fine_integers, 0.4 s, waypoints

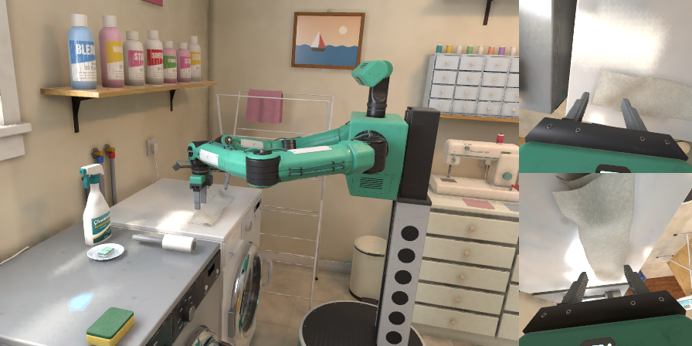R 691 52 84, -6 58 -81, -99 -10 0, 68. L 679 273 81, -1 0 -100, 6 -100 0, 61. Camera 148 1584 603, 22 -94 -27, -97 -24 4
69127,5186,8408,-19709,17727,6323,6850,67903,27311,8079,-31369,-982,128,6124

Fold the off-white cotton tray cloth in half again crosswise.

68985,5946,6959,-19708,17733,6326,6550,67664,27371,6668,-31357,-953,99,6124
